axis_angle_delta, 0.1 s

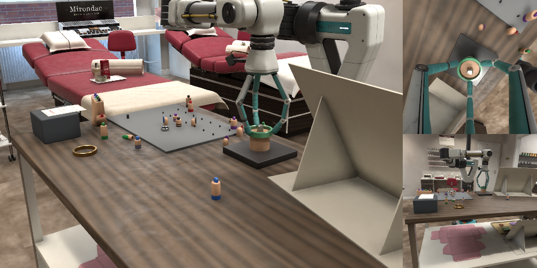R 428 38 936, -1 0 -100, -100 7 1, 62, tips 0 -37 199, 32 19 199, -32 19 199. Base. Camera 1196 757 1285, -59 -74 -33, -78 63 -2

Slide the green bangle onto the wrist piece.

position: 0.0 -0.1 -1.3; gripper: 4.7; thumb: 0.0 1.1 -0.2; index: -1.5 -0.8 -0.3; middle: 1.5 -0.8 -0.3
base: 0.0 0.0 0.0
